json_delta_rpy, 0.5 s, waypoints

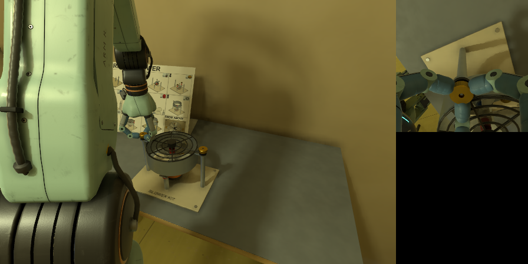R 361 199 140, -1 0 -100, 60 -80 -1, 18, tips 0 -18 131, 14 8 132, -14 9 131. Base. Camera -113 -190 526, 78 34 -53, 39 -92 0

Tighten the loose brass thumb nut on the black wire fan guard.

{"arm": {"position": {"x": -1.3, "y": 0.1, "z": 0.9}, "rotation": {"roll": -0.5, "pitch": -0.5, "yaw": -67.4}, "grip": 0.02, "thumb": {"thumb_x": 0.0, "thumb_y": 7.9, "thumb_z": -5.8}, "index": {"index_x": -14.6, "index_y": -8.3, "index_z": -11.2}, "middle": {"middle_x": 12.8, "middle_y": -8.3, "middle_z": -10.0}}, "base": {"forward": 0.1, "left": 0.1, "turn_left": 0.0}}
